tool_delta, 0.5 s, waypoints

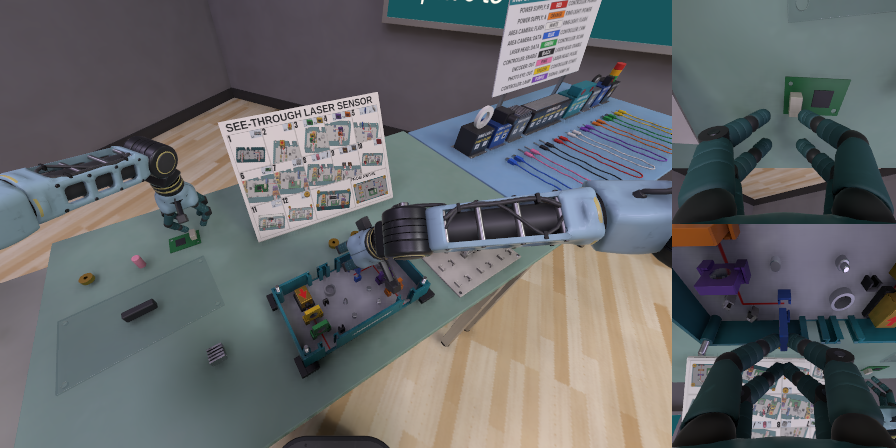R 38 468 349, -28 84 47, -87 -1 -50, 2, tips 19 -9 130, 19 9 131, -19 4 131, -19 -6 130. L -378 502 480, -10 98 18, -87 0 -49, 28, tips 18 22 131, 19 -22 131, -19 -21 131, -19 22 131. Base. Head 0 47. Camera 547, 0 73 68, 100 0 0

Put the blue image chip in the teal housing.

R502501504499500500498t500513494i500479489m500481488r500519489 L500499499500500499499t500499501i500500500m500500500r500500500 B500500500 E500500
